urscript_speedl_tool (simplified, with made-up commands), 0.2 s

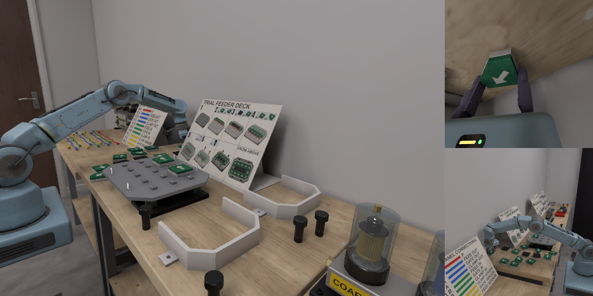R -187 298 1173, 18 98 4, -23 0 97, 54. Base. Camera 315, 1 26 97, 100 -2 0

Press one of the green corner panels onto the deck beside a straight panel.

speedl(in_tool([0.000, 0.000, 0.000, 0.00, 0.00, 0.00]), a=5)
rq_move(97)
set_base([0.000, 0.000, 0.00])
